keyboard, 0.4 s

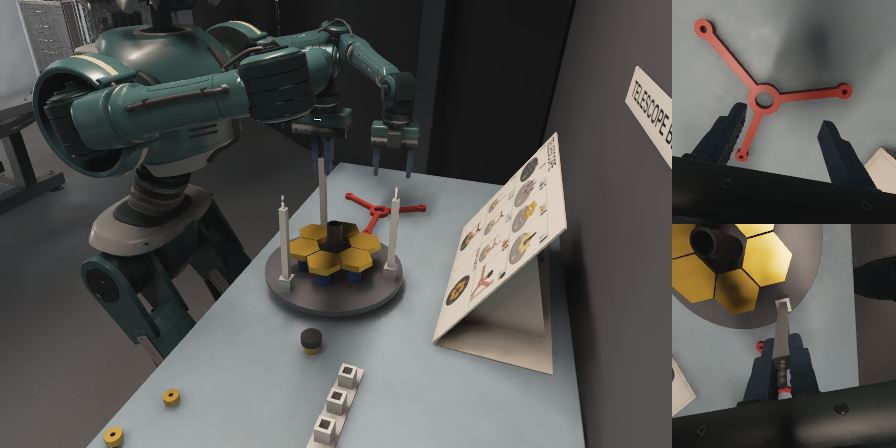R -23 383 903, 2 100 -2, -94 2 33, 11. L 145 471 1086, 0 100 0, 99 0 -16, 69. Base. Camera 1382, 1 50 87, 100 -1 0

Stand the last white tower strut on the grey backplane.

R> f17 x11
